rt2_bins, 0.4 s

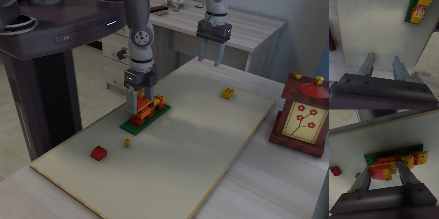R 312 21 80, 0 0 -100, -1 100 0, 70. L 407 260 174, 0 0 -100, -100 -1 0, 49. Base. Camera 791 -567 583, -46 69 -57, 81 58 5

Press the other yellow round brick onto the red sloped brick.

0 127 127 144 128 128 128 64 128 128 128 128 128 128 122 128 128 128
